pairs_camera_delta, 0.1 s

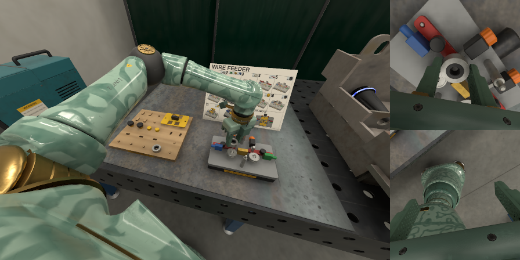R 306 105 124, 0 72 69, 82 40 -41, 110. L 156 47 529, 0 72 70, 92 -27 29, 38. Base. Head 35 44. Camera 494, 0 -72 -70

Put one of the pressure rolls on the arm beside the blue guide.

R: position x=+0 y=+0 z=+0 | L: position x=+0 y=+10 z=+9 rotation rx=+0.1 ry=+0.0 rz=+0.0 grip=-9 | base forward=+0 left=+0 turn_left=+0.0
